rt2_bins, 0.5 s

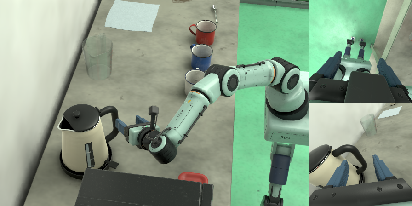R 234 -668 182, -73 -59 -35, -55 81 -22, 61. L 296 -30 369, 0 0 -100, 0 -100 0, 94. Camera 1352 -450 1407, -70 -9 -71, -14 99 2

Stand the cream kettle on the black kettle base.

0 129 129 128 128 128 128 89 128 128 128 128 128 128 0
